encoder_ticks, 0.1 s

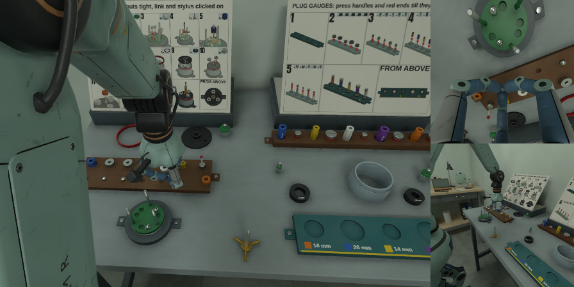R joints -2 19 117 0 36 -34, 415 16 939, 1 0 -100, 80 60 1, 6, tips 0 -11 131, 10 5 132, -10 6 132. Torso joints 280. Base. Camera 27 -127 1467, 69 6 -72, 6 -100 -2
2023,2261,3377,2044,2462,1659,6,0,-11,131,10,5,132,-10,6,132,280,0,0,2048

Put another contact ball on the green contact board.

1981,2187,3420,2033,2500,1667,0,0,-6,128,1,0,125,-2,1,125,280,0,0,2048
